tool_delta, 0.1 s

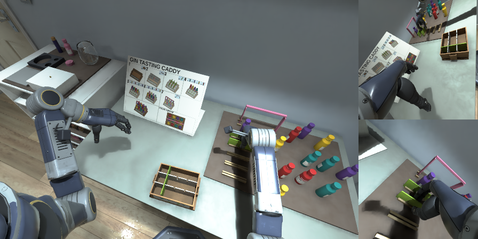R 285 654 394, 0 100 0, 37 0 93, 20, tips 15 29 124, 23 64 125, 7 64 126, -10 40 66, -22 39 59. L -249 527 351, 0 100 0, -92 0 -39, 96, tips 15 12 123, 21 -106 124, 4 -106 125, -13 -107 122, -28 -104 102. Base. Camera 710, 0 78 63, 100 0 0

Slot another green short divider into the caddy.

R502500500500500500491t500505500i500495500m500494500r500500500l500500500 L500500500 B500500500
